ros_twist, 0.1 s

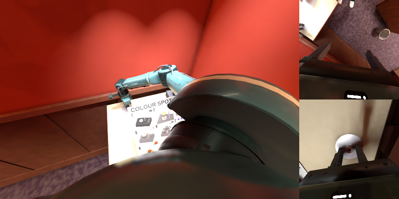R 530 -334 16, -2 -1 -100, 94 -35 -1, 37. L 435 165 490, 0 0 -100, 0 100 0, 110. Base. Head -50 44. Camera 82 -63 583, 46 -55 -70, -77 -64 0

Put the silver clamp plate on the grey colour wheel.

right_twist: {linear: {x: 0.000, y: 0.000, z: 0.000}, angular: {x: 0.00, y: 0.00, z: 0.00}}
right_gripper: {position: 0.000}
left_twist: {linear: {x: 0.000, y: 0.000, z: 0.000}, angular: {x: 0.00, y: 0.00, z: 0.00}}
left_gripper: {position: 0.110}
cmd_vel: {linear: {x: 0.000, y: 0.000}, angular: {z: 0.00}}
head: {pan: 0.00, tilt: 0.00}
